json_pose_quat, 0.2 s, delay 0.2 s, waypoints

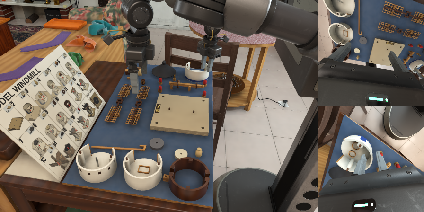R 378 -270 87, 0 0 -100, -73 69 0, 30. L 600 162 256, 0 0 -100, 0 -100 0, 110. Base. Camera 432 808 661, 13 -78 -61, -99 -17 1
{"right": {"position": [0.378, -0.270, 0.087], "rotation": [0.001, -0.396, 0.918, -0.002], "gripper": 0.030}, "left": {"position": [0.600, 0.162, 0.256], "rotation": [0.000, -1.000, 0.000, 0.000], "gripper": 0.110}, "base": [0.000, 0.000, 0.000]}

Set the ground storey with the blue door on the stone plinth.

{"right": {"position": [0.378, -0.269, 0.077], "rotation": [0.002, -0.395, 0.919, -0.002]}, "left": {"position": [0.599, 0.162, 0.256]}}
